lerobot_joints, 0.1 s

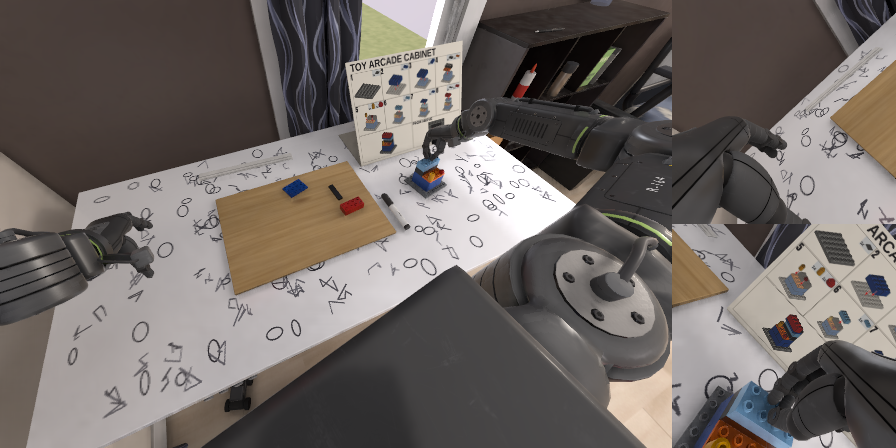R joints 94 93 -112 83 100 -35 -12, 448 -588 808, 0 -1 -100, 100 -5 0, 1, tips 11 33 104, 20 45 104, 5 47 104, -8 33 55, -18 33 50. L joints 109 50 -116 133 42 -65 89, 476 124 904, 17 -3 -98, -97 17 -17, 81, tips 12 8 104, 20 -86 105, 5 -87 105, -9 -34 55, -18 -33 50. Torso joints 624. Base. Head -33 55. Camera 110 -37 1284, 49 -32 -81, -55 -84 0
{"right_j1.pos": 93.8, "right_j2.pos": 92.7, "right_j3.pos": -112.3, "right_j4.pos": 82.7, "right_j5.pos": 99.5, "right_j6.pos": -34.9, "right_j7.pos": -12.1, "right_grip.pos": 1, "right_thumb_x.pos": 11.3, "right_thumb_y.pos": 32.6, "right_thumb_z.pos": 104.0, "right_index_x.pos": 19.5, "right_index_y.pos": 45.1, "right_index_z.pos": 104.2, "right_middle_x.pos": 5.3, "right_middle_y.pos": 46.9, "right_middle_z.pos": 104.4, "right_ring_x.pos": -8.2, "right_ring_y.pos": 33.4, "right_ring_z.pos": 55.3, "right_little_x.pos": -18.1, "right_little_y.pos": 32.8, "right_little_z.pos": 49.8, "left_j1.pos": 108.6, "left_j2.pos": 49.8, "left_j3.pos": -115.6, "left_j4.pos": 133.3, "left_j5.pos": 41.7, "left_j6.pos": -65.0, "left_j7.pos": 89.4, "left_grip.pos": 100, "left_thumb_x.pos": 12.5, "left_thumb_y.pos": 7.7, "left_thumb_z.pos": 104.1, "left_index_x.pos": 20.2, "left_index_y.pos": -86.2, "left_index_z.pos": 105.3, "left_middle_x.pos": 5.1, "left_middle_y.pos": -86.6, "left_middle_z.pos": 105.5, "left_ring_x.pos": -8.6, "left_ring_y.pos": -33.8, "left_ring_z.pos": 55.3, "left_little_x.pos": -18.2, "left_little_y.pos": -33.2, "left_little_z.pos": 50.0, "t1.pos": 624.3, "forward.pos": 0.0, "left.pos": 0.0, "turn_left.pos": 0.0, "pan.pos": -33.1, "tilt.pos": 54.6}

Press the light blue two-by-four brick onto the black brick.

{"right_j1.pos": 94.0, "right_j2.pos": 93.0, "right_j3.pos": -111.5, "right_j4.pos": 83.1, "right_j5.pos": 99.1, "right_j6.pos": -36.3, "right_j7.pos": -11.7, "right_grip.pos": 23, "right_thumb_x.pos": 16.0, "right_thumb_y.pos": 24.2, "right_thumb_z.pos": 105.9, "right_index_x.pos": 22.5, "right_index_y.pos": 57.4, "right_index_z.pos": 108.0, "right_middle_x.pos": 5.3, "right_middle_y.pos": 52.9, "right_middle_z.pos": 107.5, "right_ring_x.pos": -8.5, "right_ring_y.pos": 33.5, "right_ring_z.pos": 56.0, "right_little_x.pos": -17.9, "right_little_y.pos": 32.3, "right_little_z.pos": 49.8, "left_j1.pos": 108.7, "left_j2.pos": 49.7, "left_j3.pos": -115.5, "left_j4.pos": 133.1, "left_j5.pos": 41.9, "left_j6.pos": -65.0, "left_j7.pos": 89.3, "left_grip.pos": 100, "left_thumb_x.pos": 12.5, "left_thumb_y.pos": 7.9, "left_thumb_z.pos": 104.5, "left_index_x.pos": 20.1, "left_index_y.pos": -85.4, "left_index_z.pos": 105.5, "left_middle_x.pos": 5.1, "left_middle_y.pos": -87.0, "left_middle_z.pos": 105.4, "left_ring_x.pos": -8.6, "left_ring_y.pos": -34.0, "left_ring_z.pos": 55.1, "left_little_x.pos": -18.1, "left_little_y.pos": -33.2, "left_little_z.pos": 50.1, "t1.pos": 623.8, "forward.pos": -0.1, "left.pos": -0.1, "turn_left.pos": 0.0, "pan.pos": -33.1, "tilt.pos": 54.6}
